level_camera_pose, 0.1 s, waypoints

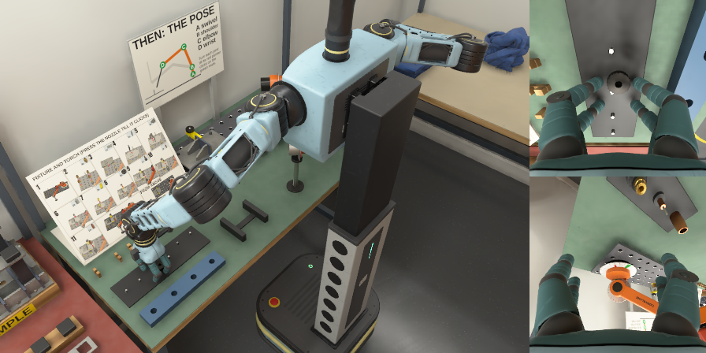R 311 945 1477, -50 87 6, -12 0 -99, 112, tips 19 -66 131, 19 66 131, -19 66 131, -19 -66 131. L -319 1104 745, 0 100 0, 74 0 -67, 38, tips 18 27 131, 19 -27 131, -19 -27 131, -19 27 131. Base. Camera 1987, 0 70 71, 100 1 0
R578736619450587506488500401112t500500500i500500500m500500500r500500500 L420776436500600500574500433038t500500500i500500500m500500500r500500500 B500500500

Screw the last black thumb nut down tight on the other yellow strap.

L420776436500600500574500432035t500494500i500505500m500506500r500494500
